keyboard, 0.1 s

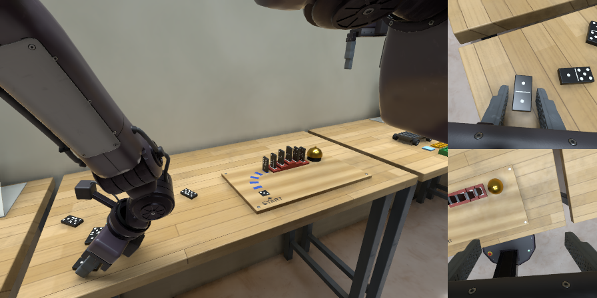R 418 42 739, 0 100 0, 98 0 22, 110. L -263 363 341, -68 73 5, 8 0 100, 36. Base. Camera 379, -1 38 93, 100 2 0

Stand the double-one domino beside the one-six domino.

-
